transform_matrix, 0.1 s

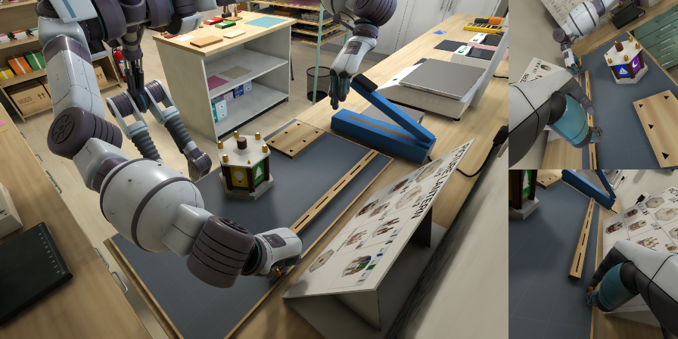R 947 -206 30, 0 2 -100, 20 98 2, 0, tips 21 43 153, 24 74 154, 9 54 89. L 787 247 214, 0 0 -100, -21 98 0, 15, tips 22 -33 153, 23 -83 154, 9 -54 93. Base. Camera 1161 -437 610, -57 49 -66, 70 71 -7
right matrix: -0.980 0.198 0.001 0.947 0.198 0.980 0.022 -0.206 0.004 0.022 -1.000 0.030; gripper: 0.000; thumb: 0.021 0.043 0.153; index: 0.024 0.074 0.154; middle: 0.009 0.054 0.089
left matrix: -0.977 -0.214 -0.003 0.787 -0.214 0.977 0.004 0.247 0.002 0.004 -1.000 0.214; gripper: 0.015; thumb: 0.022 -0.033 0.153; index: 0.023 -0.083 0.154; middle: 0.009 -0.054 0.093
base: 0.000 0.000 0.000

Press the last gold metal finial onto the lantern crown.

right matrix: -0.980 0.198 0.001 0.947 0.198 0.980 0.022 -0.206 0.003 0.022 -1.000 0.032; thumb: 0.022 0.054 0.150; index: 0.025 0.062 0.152; middle: 0.009 0.054 0.085
left matrix: -0.977 -0.214 -0.002 0.787 -0.214 0.977 0.004 0.247 0.001 0.004 -1.000 0.214; thumb: 0.022 -0.032 0.153; index: 0.023 -0.084 0.154
